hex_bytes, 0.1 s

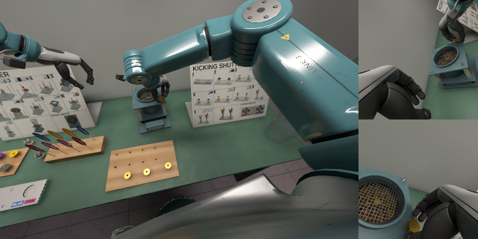R -82 368 408, 0 100 1, 43 -1 91, 31, tips 15 24 124, 22 70 125, 4 70 125. L -357 277 383, 0 100 0, -57 0 -82, 19, tips 15 -30 125, 21 -64 126, 4 -64 125. Base. Head -19 53. Camera 530, 0 80 60, 100 0 0

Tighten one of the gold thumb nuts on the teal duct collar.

8037FD7FB8187F75F3ADF800800800800800800800800800800800800800800800CBF800800800800800800800800800800800800800800
